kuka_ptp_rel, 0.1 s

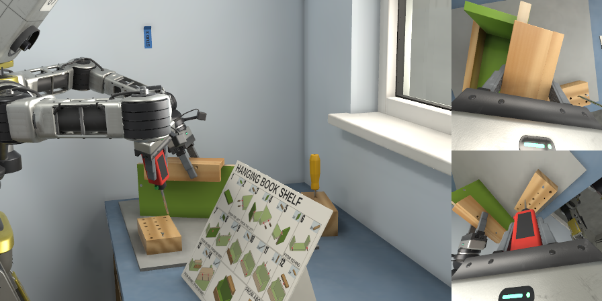R joints 93 49 -93 123 89 -62 -53, 393 -79 224, 16 41 -90, -77 -52 -38, 42. L joints 96 31 -110 87 -94 50 24, 565 96 160, 35 -24 -91, -57 -82 0, 76. Torso joints 434. Base. Camera -93 -1554 613, 41 89 -22, 91 -42 -3

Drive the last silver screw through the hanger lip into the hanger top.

R: PTP_REL {A1 1.42, A2 -2.31, A3 -0.27, A4 -2.53, A5 2.49, A6 -3.93, A7 5.07}
R: GRIP(32.0)
L: PTP_REL {A1 -0.06, A2 -0.03, A3 -0.01, A4 -0.04, A5 -0.04, A6 -0.04, A7 0.01}
L: GRIP(35.5)
